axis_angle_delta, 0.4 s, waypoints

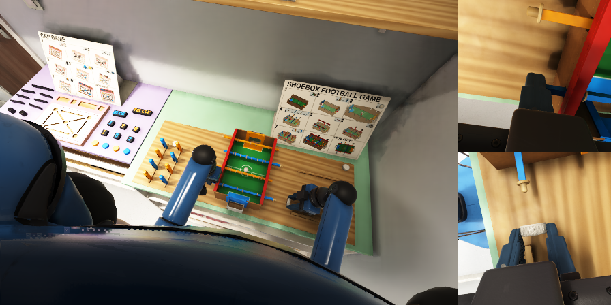R 362 -158 83, 1 42 -91, 100 0 0, 29. L 361 180 71, 0 0 -100, -2 -100 0, 0. Base. Camera 92 18 876, 46 13 -88, 28 -96 0

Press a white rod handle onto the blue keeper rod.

right position: -0.7 1.1 0.1; rotation: 0.98 0.06 -0.21 4.7; gripper: 0.0
left position: 0.0 0.0 0.0; rotation: 0.00 -0.01 -1.00 0.5
base: 0.0 0.0 0.0
